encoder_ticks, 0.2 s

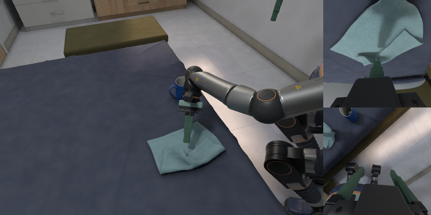R joints 114 39 -83 110 -65 103 -105, 359 -139 348, 1 0 -100, 0 -100 0, 80. L joints 65 28 -78 61 44 -109 -43, 501 364 54, -18 62 -77, -96 -29 -1, 0. Torso joints 62. Camera 327 816 657, 38 -63 -68, -88 -48 -4
3349,2490,1098,3301,1312,3221,857,80,2787,2371,1158,2741,2549,812,1562,0,62

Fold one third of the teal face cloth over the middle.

3349,2490,1098,3300,1312,3221,857,80,2781,2303,1095,2663,2489,826,1532,0,62
